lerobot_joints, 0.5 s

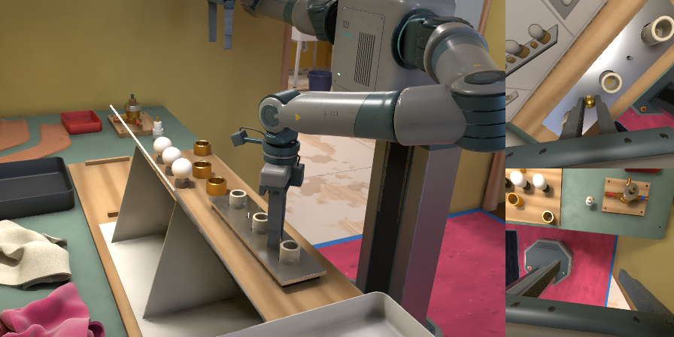R joints 62 87 -28 133 -67 115 -130, 335 -457 303, 0 0 -100, 0 -100 0, 128. L joints 86 61 -100 122 81 -80 -155, 489 319 50, -1 0 -100, -61 -80 0, 23. Torso joints 705. Base. Camera 895 1105 567, -37 -84 -39, -92 39 4
{"right_j1.pos": 62.0, "right_j2.pos": 87.2, "right_j3.pos": -28.4, "right_j4.pos": 132.6, "right_j5.pos": -66.8, "right_j6.pos": 114.9, "right_j7.pos": -130.1, "right_grip.pos": 100, "left_j1.pos": 85.6, "left_j2.pos": 60.6, "left_j3.pos": -100.1, "left_j4.pos": 122.2, "left_j5.pos": 80.8, "left_j6.pos": -79.6, "left_j7.pos": -154.7, "left_grip.pos": 18, "t1.pos": 705.3, "forward.pos": 0.0, "left.pos": 0.0, "turn_left.pos": 0.0}

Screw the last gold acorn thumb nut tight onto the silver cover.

{"right_j1.pos": 61.9, "right_j2.pos": 87.2, "right_j3.pos": -28.4, "right_j4.pos": 132.6, "right_j5.pos": -66.9, "right_j6.pos": 114.9, "right_j7.pos": -130.2, "right_grip.pos": 100, "left_j1.pos": 86.1, "left_j2.pos": 60.9, "left_j3.pos": -99.6, "left_j4.pos": 122.5, "left_j5.pos": 81.3, "left_j6.pos": -79.9, "left_j7.pos": -153.6, "left_grip.pos": 27, "t1.pos": 705.4, "forward.pos": 0.0, "left.pos": 0.0, "turn_left.pos": 0.0}
